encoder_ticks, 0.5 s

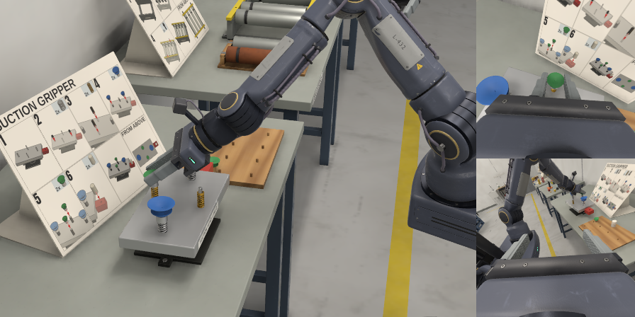R joints 18 18 4 102 48 89 68, 394 -136 321, -13 95 -27, 98 8 -20, 110. L joints -11 47 -68 98 122 24 78, 553 545 147, 66 43 -62, 56 -83 3, 32. Torso joints 524. Camera -351 1575 951, 49 -72 -49, -82 -57 1
2248,2248,2090,3208,2589,3065,2827,110,1919,2586,1274,3162,3431,2326,2938,32,524

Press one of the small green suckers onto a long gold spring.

2248,2247,2090,3209,2589,3065,2827,110,1924,2579,1282,3154,3406,2309,2955,18,524
